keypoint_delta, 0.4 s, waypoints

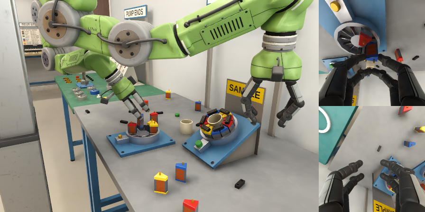R 240 187 502, 5 99 13, -93 0 36, 40, tips 18 -28 147, 18 28 147, -18 28 147, -18 -28 147. L -61 289 823, 57 81 13, -23 0 97, 22, tips 19 19 146, 18 -20 146, -18 -6 142, -18 6 142. Base. Camera 1263, 0 31 95, 100 1 0

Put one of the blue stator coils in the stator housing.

R500500500504500498496500502t500500500i500500500m500501500r500500500 L500511501504499485497499515t500484494i500522491m500507497r500494497 B500500500
